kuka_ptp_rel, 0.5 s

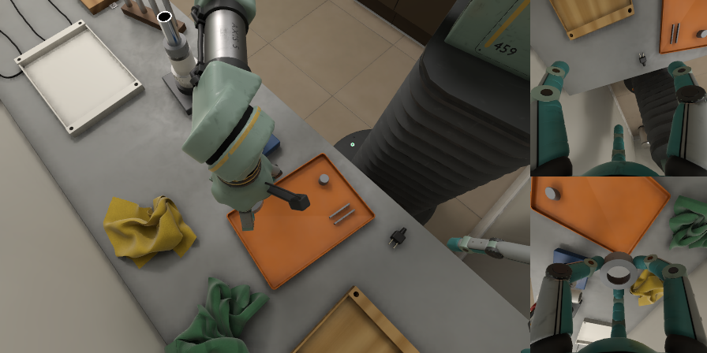R joints 104 39 -101 80 -114 108 -155, 573 -267 1027, 0 0 -100, 94 -34 0, 48, tips 0 -32 146, 27 16 146, -28 16 146. L joints 111 27 -90 98 -111 119 -59, 477 105 1121, 0 0 -100, 0 -100 0, 142, tips 0 82 147, 71 -41 147, -71 -41 147. Torso joints 376. Base. Camera 657 -151 1511, -26 -22 -94, -59 81 -3

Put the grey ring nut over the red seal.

R: PTP_REL {A1 8.63, A2 6.90, A3 -1.83, A4 6.42, A5 0.60, A6 6.60, A7 -2.53}
R: GRIP(32.7)
L: PTP_REL {A1 -0.01, A2 0.01, A3 -0.02, A4 -0.05, A5 0.00, A6 -0.01, A7 -0.05}
